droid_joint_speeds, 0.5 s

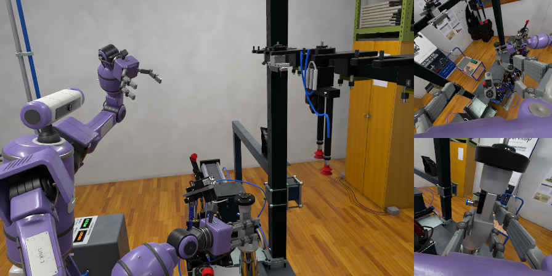R joints 26 57 -15 109 -127 23 7, 650 -214 1138, 85 48 -20, 49 -87 0, 35. L joints 66 90 20 117 -63 92 12, 358 220 1554, 64 -54 -54, -72 -68 -17, 128. Torso joints 537. Camera 448 -1118 1718, 9 95 -29, 99 -12 -6

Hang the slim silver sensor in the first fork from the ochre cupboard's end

[0.10, 0.09, 0.14, 0.16, 0.01, 0.25, 0.18, 1.00, 0.00, 0.00, 0.01, 0.00, 0.00, 0.00, 0.00, 0.00, 0.000]
